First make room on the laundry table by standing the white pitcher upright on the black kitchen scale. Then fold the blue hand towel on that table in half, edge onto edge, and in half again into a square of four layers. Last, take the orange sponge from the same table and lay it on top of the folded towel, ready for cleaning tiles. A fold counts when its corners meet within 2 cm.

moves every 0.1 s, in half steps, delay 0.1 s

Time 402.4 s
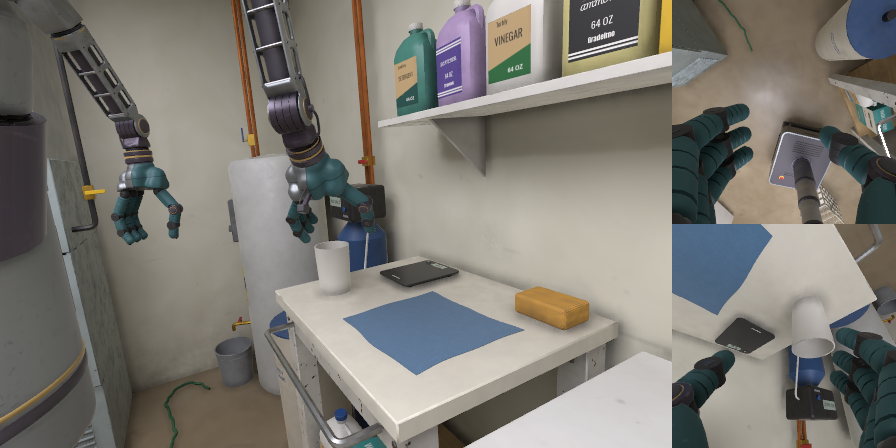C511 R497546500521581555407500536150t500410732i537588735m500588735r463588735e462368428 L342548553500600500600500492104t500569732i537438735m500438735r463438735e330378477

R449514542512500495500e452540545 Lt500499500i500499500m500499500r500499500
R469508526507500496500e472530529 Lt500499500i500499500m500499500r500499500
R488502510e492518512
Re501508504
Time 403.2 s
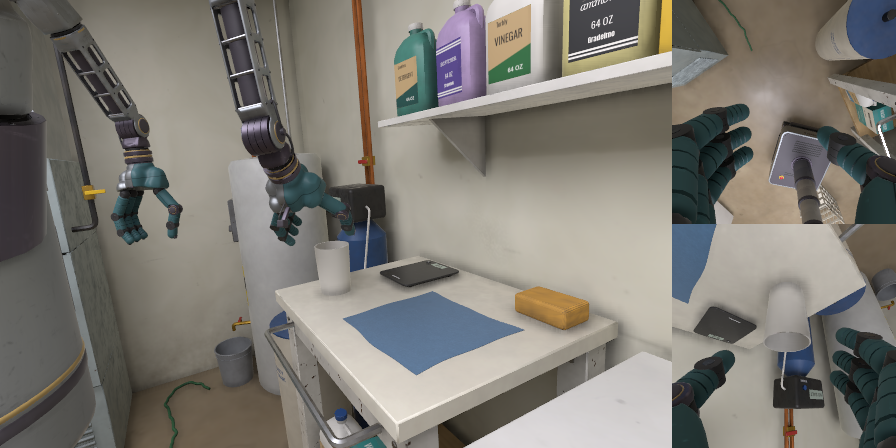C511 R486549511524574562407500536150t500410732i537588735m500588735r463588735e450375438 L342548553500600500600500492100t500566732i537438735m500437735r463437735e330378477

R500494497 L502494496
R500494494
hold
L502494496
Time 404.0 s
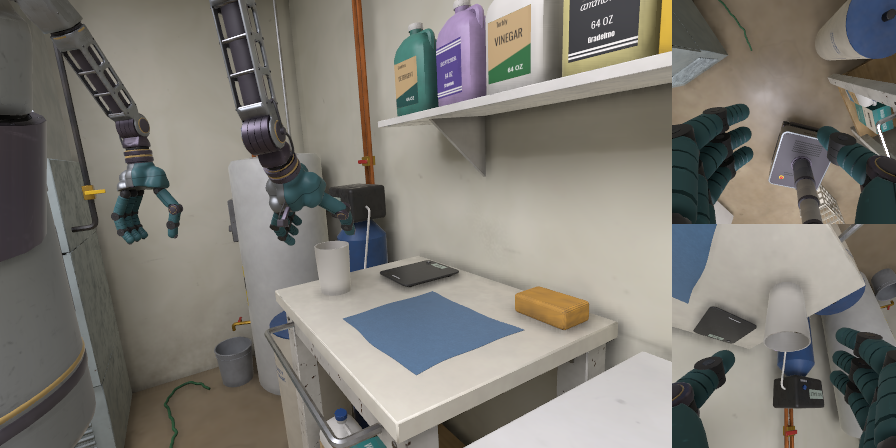C511 R486549511524574562407500536150t500410732i537588735m500588735r463588735e450375438 L342547553500600500600500492100t500566732i537438735m500437735r463437735e330378477

R505538519i500496500m500496500r500496500
R509558529t500501500i500499500m500499500r500499500
R511564535t500506500i500498500m500498500r500498500
R511560535t500502500i500495500m500495500r500495500
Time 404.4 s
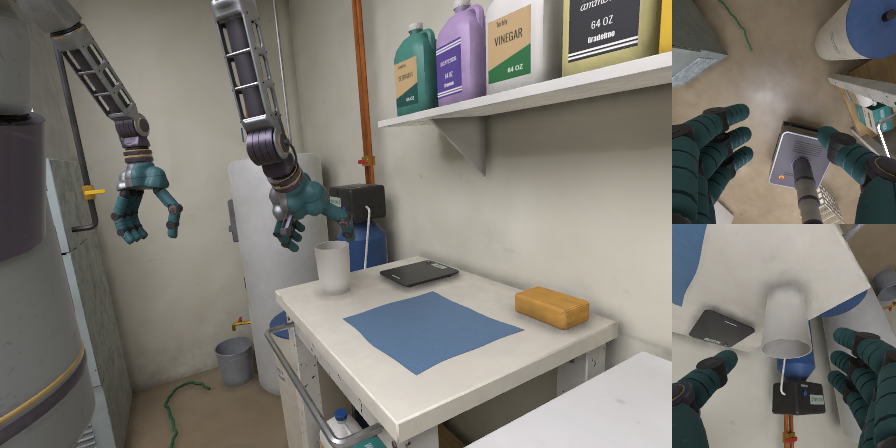C511 R487557515524575562407500536142t500414732i537584735m500584735r463584735e451383442 L342547553500600500600500492100t500566732i537438735m500437735r463437735e330378477

R511550532t500503500
R512544529t500502500i500495500m500495500r500495500
R513538528i500495500m500495500r500495500
R513538528t500502500e516554513
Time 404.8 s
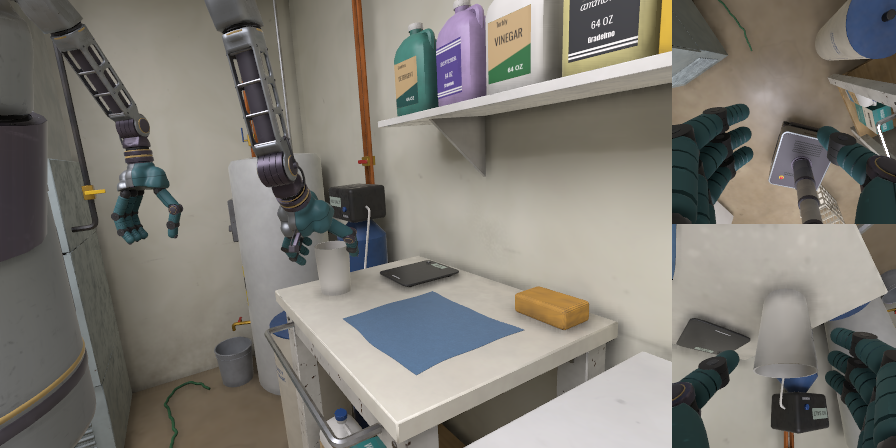C511 R489569523524575562407500536135t500417732i537580735m500580735r463580735e451396447 L342547553500600500600500492100t500566732i537438735m500437735r463437735e330377477

R511530522t500503500
R507518515t500501500i500499500m500499500r500499500
R502506506t500507500i500496500m500496500r500496500
Rt500502500i500499500m500499500r500499500
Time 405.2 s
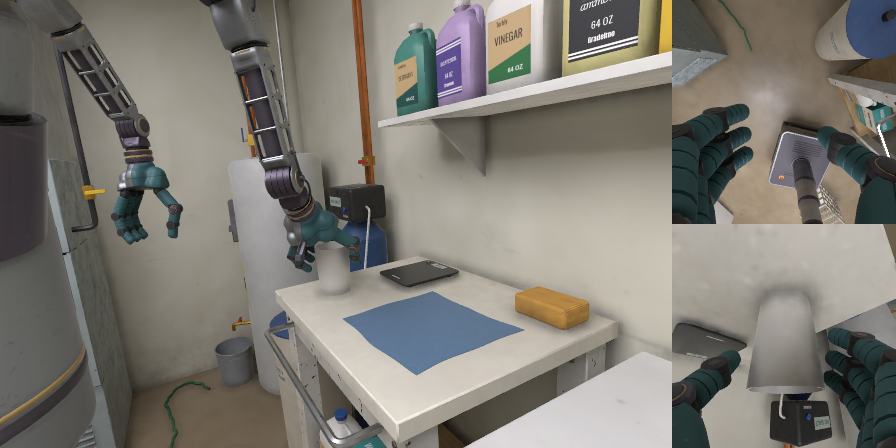C511 R491577528524575562407500536129t500419732i537576735m500576735r463576735e453403449 L342547553500600500600500492100t500566732i537438735m500437735r463437735e330377477

R500496497t500505500i500498500m500498500r500498500
Rt500501500i500497500m500497500r500497500
Rt500507500i500492500m500492500r500492500
Rt500511500i500488500m500488500r500488500
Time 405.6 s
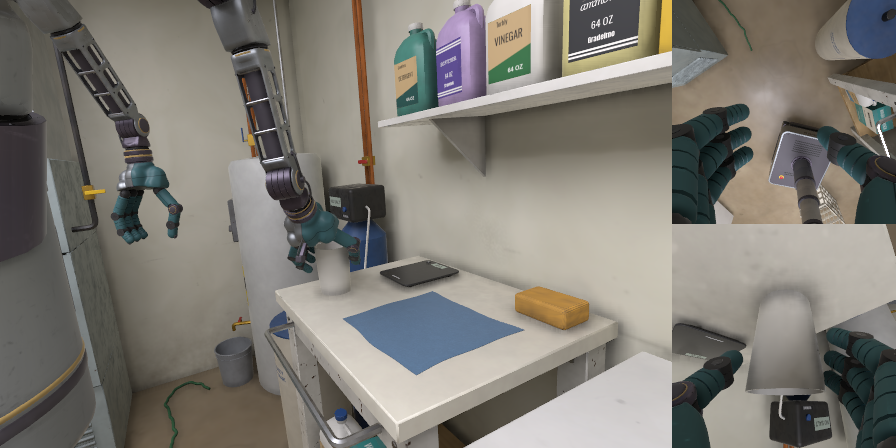C511 R491577529524574562407500536123t500423732i537574735m500574735r463574735e453404449 L342547553500600500600500492100t500566732i537438735m500437735r463437735e330377477

Ri500488500m500488500r500488500
Rt500511500i500488500m500488500r500488500
Rt500511500i500489500m500501500r500489500
Rt500499500i500495500r500495500
